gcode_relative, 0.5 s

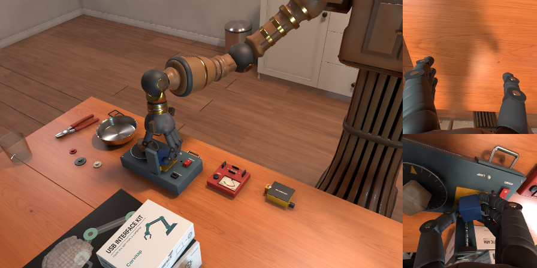R 632 -503 78, 22 15 -96, -34 94 7, 34, tips 0 -25 144, 23 24 146, 0 27 147, -23 17 145. L 699 237 83, 0 0 -100, 0 -100 0, 126, tips 0 76 145, 23 -74 147, 0 -74 147, -23 -74 147. Camera 1162 67 783, -61 -47 -64, -57 82 -6

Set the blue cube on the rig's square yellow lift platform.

T1 G91 G1 X0.0 Y0.0 Z0.0 A0.0 B0.0 C0.0 S49.4
T1 M100 (thumb) 0.0 -8.0 0.1
T1 M100 (index) 0.0 6.9 0.1
T1 M100 (middle) 0.0 5.1 0.1
T1 M100 (ring) 0.0 13.2 2.0
